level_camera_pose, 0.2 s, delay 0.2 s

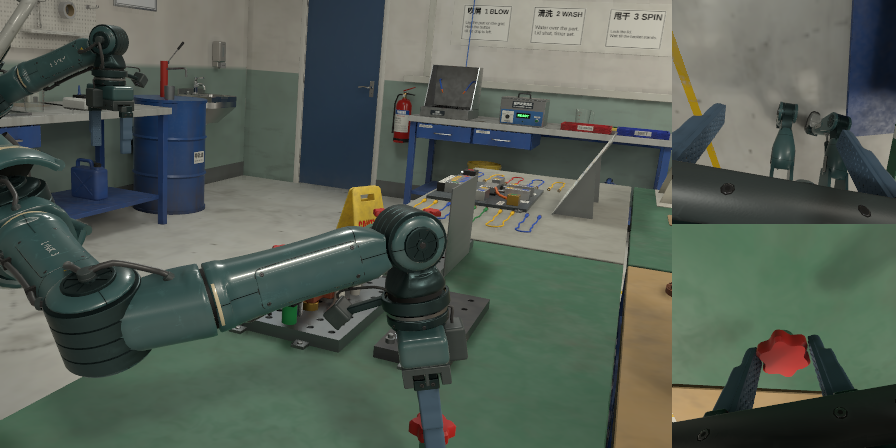R 127 373 653, 21 98 -1, 5 0 100, 47. L -458 204 1416, 0 100 0, 73 0 -68, 110. Base. Camera 467, 2 24 97, 100 -7 0
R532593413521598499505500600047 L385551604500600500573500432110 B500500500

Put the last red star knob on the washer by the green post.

R525589435521598504481500598037
